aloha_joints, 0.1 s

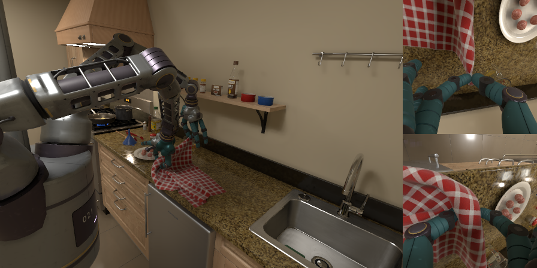R joints -40 82 25 82 -27 25 -60, 310 601 74, -24 42 -88, -62 63 47, 36, tips 0 -34 232, 37 164 206, 0 31 234, -37 164 207. L joints 86 39 59 99 -75 60 -42, 486 777 208, 0 25 -97, -70 69 18, 0, tips 0 18 231, 37 -125 232, 0 -8 234, -37 -124 232. Torso joints 284. Camera 541 -620 669, 2 95 -31, 100 0 7
[1.493, 0.673, 1.026, 1.721, -1.314, 1.051, -0.741, 0.00, 0.000, 0.018, 0.231, 0.037, -0.125, 0.232, 0.000, -0.008, 0.234, -0.037, -0.124, 0.232, -0.695, 1.434, 0.438, 1.434, -0.478, 0.434, -1.050, 0.18, 0.000, -0.034, 0.232, 0.037, 0.164, 0.206, 0.000, 0.031, 0.234, -0.037, 0.164, 0.207, 0.284]

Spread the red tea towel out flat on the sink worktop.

[1.493, 0.673, 1.026, 1.720, -1.314, 1.051, -0.741, 0.00, 0.000, 0.010, 0.227, 0.037, -0.125, 0.231, 0.000, 0.007, 0.227, -0.037, -0.125, 0.231, -0.695, 1.435, 0.438, 1.434, -0.478, 0.434, -1.050, 0.18, 0.000, -0.034, 0.231, 0.037, 0.164, 0.206, 0.000, 0.031, 0.234, -0.037, 0.164, 0.206, 0.284]
